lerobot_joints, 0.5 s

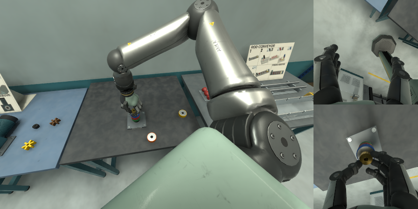R joints 116 30 -119 113 -67 15 -56, 481 -143 117, 0 0 -100, -69 -73 0, 19, tips 0 -17 143, 23 19 146, 0 19 146, -23 6 142. L joints 14 143 -3 120 -71 51 -149, 344 444 353, 0 0 -100, 0 -100 0, 126, tips 0 76 145, 23 -74 147, 0 -74 147, -23 -74 147. Torso joints 730. Base. Head -36 50. Camera 116 -43 603, 52 -38 -77, -59 -81 0
{"right_j1.pos": 116.5, "right_j2.pos": 30.3, "right_j3.pos": -118.9, "right_j4.pos": 113.5, "right_j5.pos": -67.4, "right_j6.pos": 15.0, "right_j7.pos": -56.3, "right_grip.pos": 15, "right_thumb_x.pos": 0.0, "right_thumb_y.pos": -17.1, "right_thumb_z.pos": 143.3, "right_index_x.pos": 23.0, "right_index_y.pos": 19.5, "right_index_z.pos": 146.0, "right_middle_x.pos": 0.0, "right_middle_y.pos": 19.1, "right_middle_z.pos": 146.1, "right_ring_x.pos": -23.0, "right_ring_y.pos": 5.8, "right_ring_z.pos": 141.8, "left_j1.pos": 13.6, "left_j2.pos": 142.9, "left_j3.pos": -3.1, "left_j4.pos": 119.7, "left_j5.pos": -70.7, "left_j6.pos": 50.7, "left_j7.pos": -149.4, "left_grip.pos": 100, "left_thumb_x.pos": 0.0, "left_thumb_y.pos": 75.7, "left_thumb_z.pos": 144.9, "left_index_x.pos": 23.0, "left_index_y.pos": -74.1, "left_index_z.pos": 146.5, "left_middle_x.pos": 0.0, "left_middle_y.pos": -74.1, "left_middle_z.pos": 146.5, "left_ring_x.pos": -23.0, "left_ring_y.pos": -74.1, "left_ring_z.pos": 146.5, "t1.pos": 730.4, "forward.pos": 0.0, "left.pos": 0.0, "turn_left.pos": 0.0, "pan.pos": -36.1, "tilt.pos": 50.0}

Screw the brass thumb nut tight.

{"right_j1.pos": 113.1, "right_j2.pos": 31.3, "right_j3.pos": -114.8, "right_j4.pos": 111.3, "right_j5.pos": -71.5, "right_j6.pos": 14.0, "right_j7.pos": 5.5, "right_grip.pos": 3, "right_thumb_x.pos": 0.0, "right_thumb_y.pos": 2.6, "right_thumb_z.pos": 134.5, "right_index_x.pos": 23.0, "right_index_y.pos": 6.3, "right_index_z.pos": 142.0, "right_middle_x.pos": 0.0, "right_middle_y.pos": 4.3, "right_middle_z.pos": 141.1, "right_ring_x.pos": -23.0, "right_ring_y.pos": 6.8, "right_ring_z.pos": 141.8, "left_j1.pos": 14.0, "left_j2.pos": 142.8, "left_j3.pos": -3.2, "left_j4.pos": 120.1, "left_j5.pos": -70.8, "left_j6.pos": 50.7, "left_j7.pos": -149.2, "left_grip.pos": 100, "left_thumb_x.pos": 0.0, "left_thumb_y.pos": 75.7, "left_thumb_z.pos": 144.9, "left_index_x.pos": 23.0, "left_index_y.pos": -74.1, "left_index_z.pos": 146.5, "left_middle_x.pos": 0.0, "left_middle_y.pos": -74.1, "left_middle_z.pos": 146.5, "left_ring_x.pos": -23.0, "left_ring_y.pos": -74.1, "left_ring_z.pos": 146.5, "t1.pos": 731.4, "forward.pos": 0.0, "left.pos": 0.0, "turn_left.pos": 0.0, "pan.pos": -36.1, "tilt.pos": 50.0}
